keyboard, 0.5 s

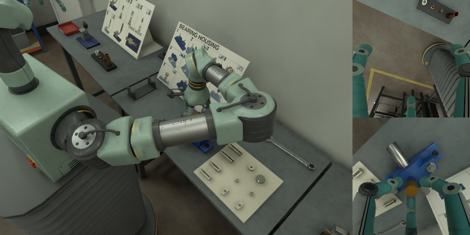R 72 668 607, 0 100 -1, 42 0 91, 35, tips 0 -26 147, 22 13 147, -22 12 147. L -585 468 1065, 0 100 0, 100 0 4, 142, tips 0 82 147, 71 -41 147, -71 -41 147. Base. Camera 792, 0 75 67, 100 0 0

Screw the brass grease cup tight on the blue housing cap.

R> x13 thumb 0 7 0 index -5 -3 0 middle 6 -3 0
